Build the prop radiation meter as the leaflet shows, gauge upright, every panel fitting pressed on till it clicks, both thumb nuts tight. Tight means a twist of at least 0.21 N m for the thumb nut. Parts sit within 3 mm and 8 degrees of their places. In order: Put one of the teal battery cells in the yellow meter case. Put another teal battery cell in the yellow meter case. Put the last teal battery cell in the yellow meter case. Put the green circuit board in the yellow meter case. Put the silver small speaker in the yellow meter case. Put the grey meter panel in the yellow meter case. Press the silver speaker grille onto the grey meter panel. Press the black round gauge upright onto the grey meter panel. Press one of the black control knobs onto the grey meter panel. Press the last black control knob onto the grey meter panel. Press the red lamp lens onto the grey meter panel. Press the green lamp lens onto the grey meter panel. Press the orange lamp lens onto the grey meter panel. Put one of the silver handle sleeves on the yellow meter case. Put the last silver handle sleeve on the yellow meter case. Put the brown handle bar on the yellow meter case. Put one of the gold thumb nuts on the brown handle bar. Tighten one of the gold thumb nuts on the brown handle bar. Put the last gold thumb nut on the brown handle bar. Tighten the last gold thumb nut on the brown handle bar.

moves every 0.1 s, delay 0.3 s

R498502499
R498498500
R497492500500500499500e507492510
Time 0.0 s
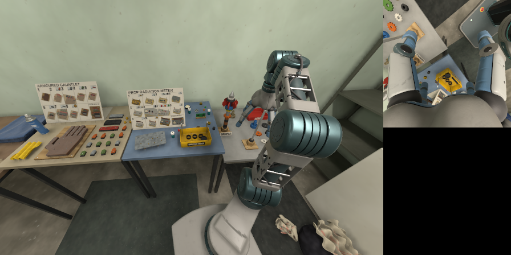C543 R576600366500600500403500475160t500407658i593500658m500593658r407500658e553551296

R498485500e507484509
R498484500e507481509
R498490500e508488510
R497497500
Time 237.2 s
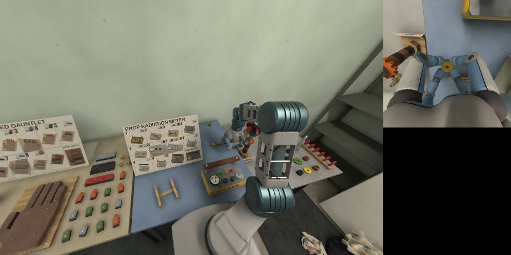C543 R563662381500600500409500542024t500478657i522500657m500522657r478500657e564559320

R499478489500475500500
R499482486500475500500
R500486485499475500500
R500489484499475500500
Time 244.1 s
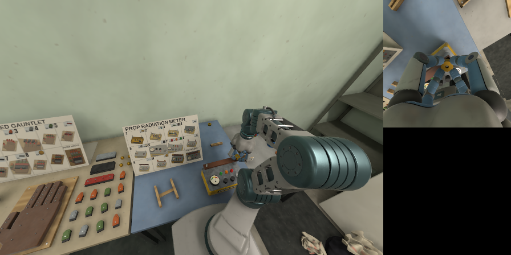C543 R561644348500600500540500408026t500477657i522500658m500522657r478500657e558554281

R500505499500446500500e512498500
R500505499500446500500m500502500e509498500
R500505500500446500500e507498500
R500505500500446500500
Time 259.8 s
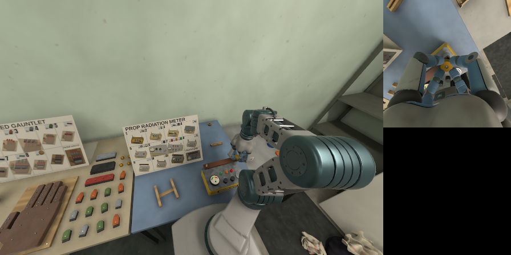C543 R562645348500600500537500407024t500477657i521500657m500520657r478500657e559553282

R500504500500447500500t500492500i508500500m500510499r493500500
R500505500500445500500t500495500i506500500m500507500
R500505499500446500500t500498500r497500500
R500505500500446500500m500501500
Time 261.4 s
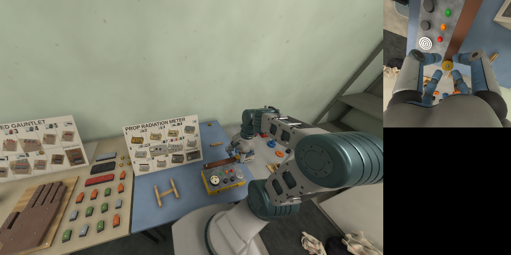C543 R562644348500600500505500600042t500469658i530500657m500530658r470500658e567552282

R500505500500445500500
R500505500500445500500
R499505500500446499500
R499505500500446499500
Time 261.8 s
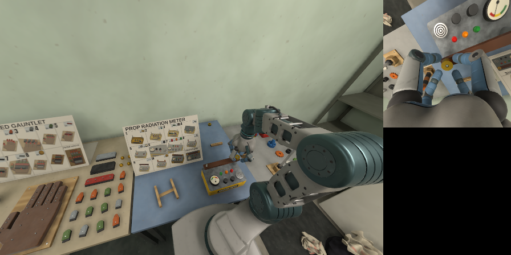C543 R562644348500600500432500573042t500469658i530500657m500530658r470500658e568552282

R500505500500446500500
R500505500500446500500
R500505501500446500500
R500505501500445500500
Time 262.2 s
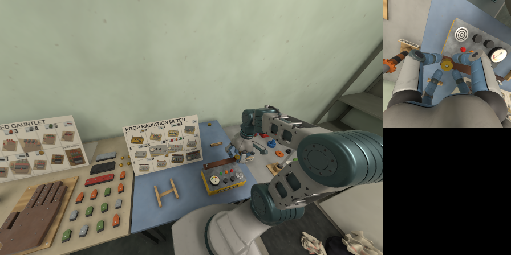C543 R561644348500600500400500502042t500469658i530500657m500530658r470500658e569551282

R500505500500445500500
R500505499501449500500
R500506499501468500500
R500507500500488500500
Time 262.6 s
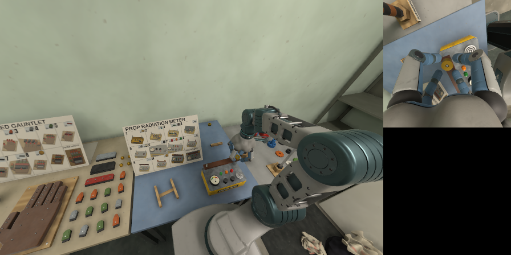C543 R561644349500600500429500430042t500469658i530500657m500530658r470500658e569551283

R500507500
hold
hold
hold
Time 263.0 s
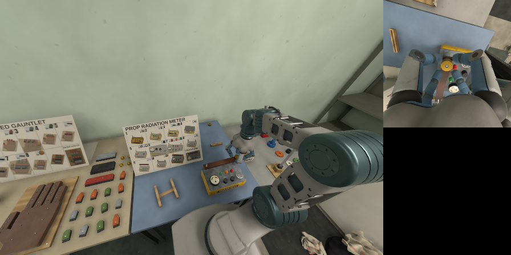C543 R561644348500600500470500405042t500469658i530500657m500530658r470500658e569551283

hold
Rt500505500i495500500m500495500r506500500
hold
Rt500505500m500495500r506500500
Rt500505500i495500500m500495500r506500500
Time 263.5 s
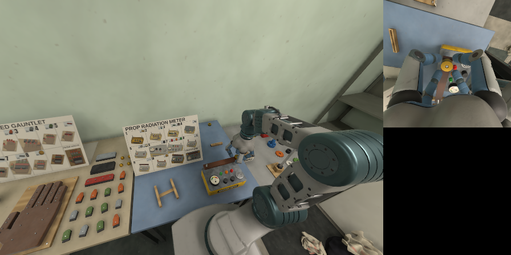C543 R561644348500600500470500405042t500470658i530500657m500530658r470500658e569551283

Rt500505500i495500500m500495500r506500500
Rt500505500m500495500r503500499
Rt500501500i499500500m500499500r503500499
Rt500504498i495500498m500495498r508500497
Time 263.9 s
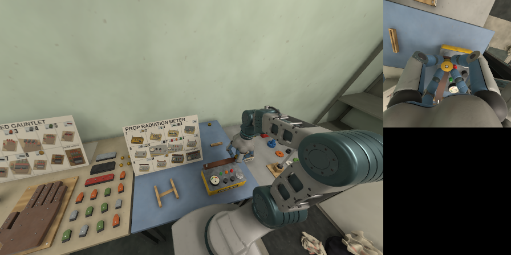C543 R561644348500600500470500405029t500476658i524500657m500524658r477500658e569551283

Rt500507496i490500495m500490495r512500494
Rt500509496i488500495m500488494r514500494
Ri489500495
Rt500507497i491500496m500491496r511500495
Rt500505498i493500497m500493497r509500496
hold
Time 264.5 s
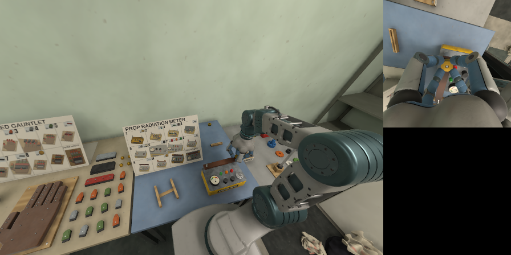C543 R561644348500600500470500405025t500478657i522500657m500522657r478500658e569551283

R500505500500512500500
R500505500500533500500
R500505500500549500500
R500505500500554500500t500507497i491500496m500491496r511500495e502501500
R500505500500554500500i490500495m500489495r513500494
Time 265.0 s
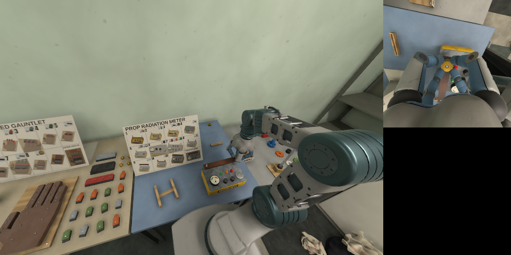C543 R561644349500600500458500409025t500478657i522500657m500522657r478500658e569551283

R500504500500554500500t500508497i489500495
R500505500500555500500
R500505500500555500500
R500505500500555500500
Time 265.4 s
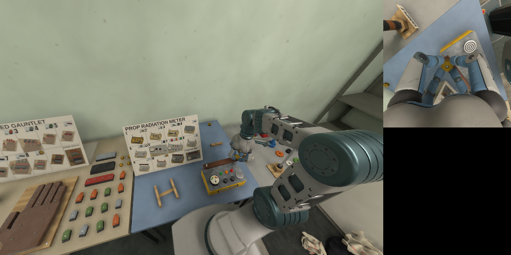C543 R561644349500600500406500465025t500478657i522500657m500522657r478500658e569551283

R500505500499554500500
R500505500500554500500
R500505500500555500500
R500505500500555500500e501500500
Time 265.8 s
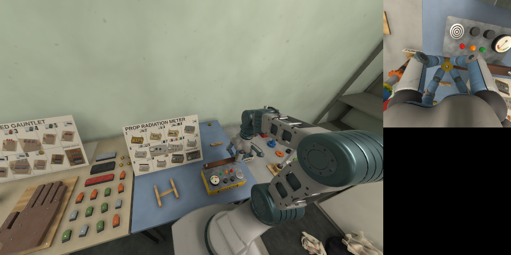C543 R561644349500600500410500543025t500478657i522500657m500522657r478500658e569551283

R500504500500554501500e501499500
R500504500500554501500e499500499
R500505500500555500500e498500499
R500505500500555500500
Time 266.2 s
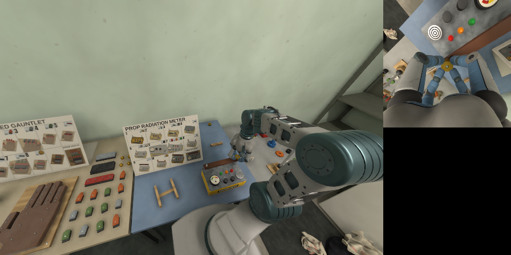C543 R562644349501600500468500595025t500478657i522500657m500522657r478500658e568552283

R500505500500554500500
R500505500500554500500
R500505500500554500500
R500505500500555500500
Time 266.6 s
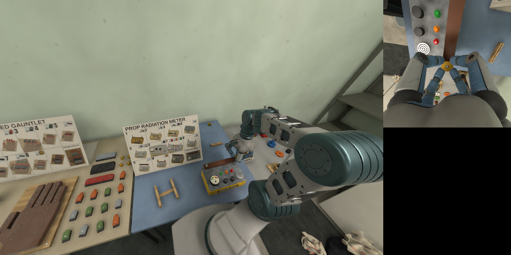C543 R562645349500600500545500589025t500478658i522500657m500522657r478500658e567552283

R500505500500555500500
R500505500500554500500
R500505500500554500500e497501499
R500505500500554500500e497501499
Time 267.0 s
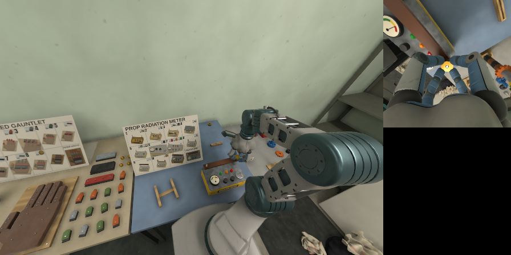C543 R562645349500600500595500530025t500478658i522500657m500522657r478500658e565552283

R500505500500554500500e495501499
R500505500500555499500
R500505500500555499500
R500505500500543500500
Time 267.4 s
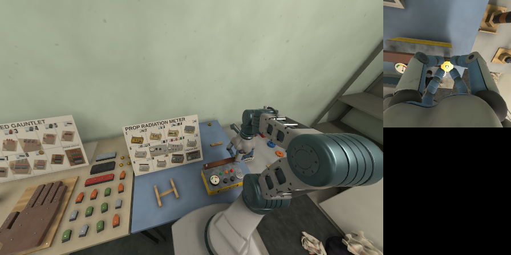C543 R561645349499600500588500453025t500478658i522500657m500522657r478500658e563552282

R500505500500521500500
hold
Rt500506497i491500496m500491496r511500496
R500505500500500500500t500505498i493500497m500492497r509500497
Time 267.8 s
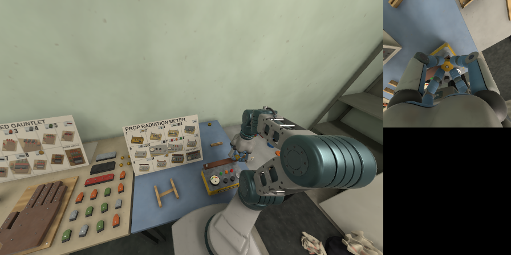C543 R562645348500600500542500409025t500478658i522500657m500522657r478500658e560553282

hold
Rr509500496
Rt500504498i494500498m500494497r507500497
R500503500t500501499i498500499m500498499r502500499
R500502500500496500500t500499500i501500500m500501500r499500500
R500502500500478500500t500497500i503500500m500503500r497500500
R500503500500458500500t500495500i505500500m500505500r495500500
R500504500500448500500t500493500i508500500m500507500r492500499
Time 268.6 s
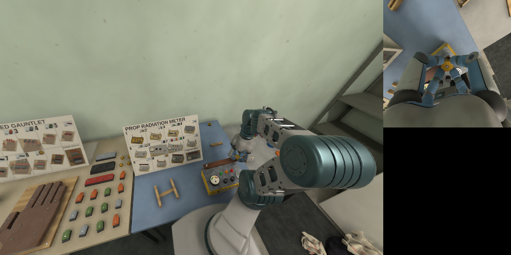C543 R561644348500600500538500407026t500477657i523500657m500522657r478500658e559553282

R500505501500445500500i505500500e511498501
R500505500500445500500r496500499e511498501
R500505500500446500500r499500500e508498501
R500505500500446500500
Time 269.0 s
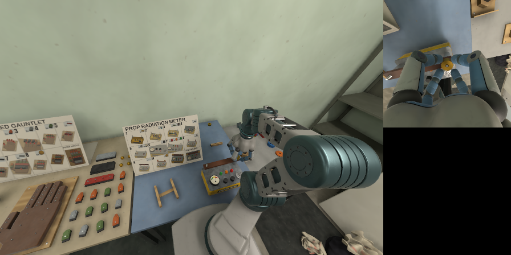C543 R561644349500600500578500438036t500472658i528500657m500527658r473500658e561553282

R500505500500446500500
R500505500500446500500
R500505500500445500500
R500505500500445500500
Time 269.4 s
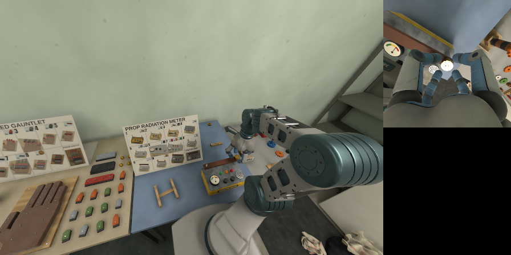C543 R561644349500600500599500513042t500469658i530500657m500531658r469500658e565552282

R500505500500446500500
R500505500500446500500
R500505500500446500500
R500505500500446500500
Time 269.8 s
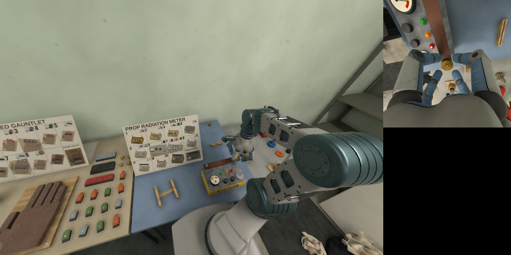C543 R562644349500600500560500580042t500469658i530500657m500531658r469500658e567552282

R500505500500446500500
R499505500500445500500
R500505500500445500500
R500505500500446499500
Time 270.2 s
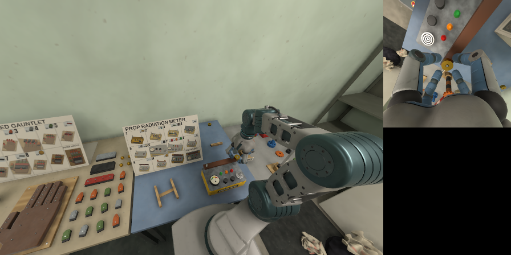C543 R562644349500600500485500599042t500469658i530500657m500531658r469500658e568552282

R500505500500446499500
R499505500500446500500
R500505500500446500500
R500505500500445500500
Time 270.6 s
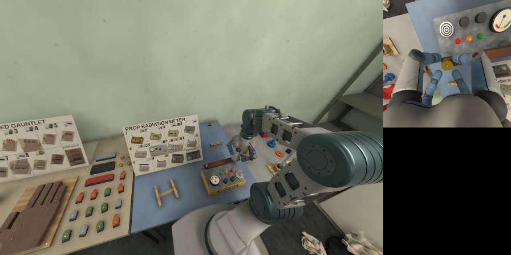C543 R562644349500600500419500558042t500469658i530500657m500531658r469500658e568552282

R500505500500445500500
R500505500500446500500
R500505500500446500500
R500505500500446500500
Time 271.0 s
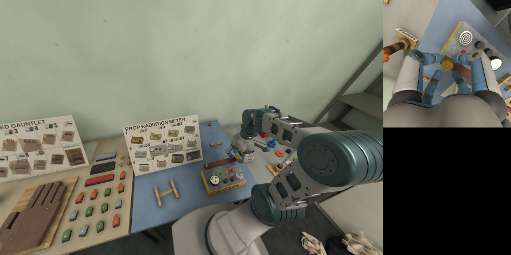C543 R561644349500600500402500482042t500469658i530500657m500531658r469500658e569551283

R500505500501449500500
R500506500501468500500
R500508500500488500500
hold
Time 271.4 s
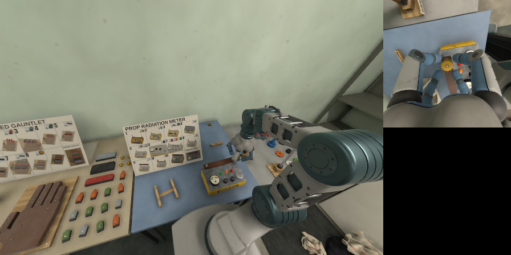C543 R562644349500600499444499417042t500469658i530500657m500531658r469500658e569551283

hold
hold
R500504499t500505500i495500500m500495500r505500500
hold
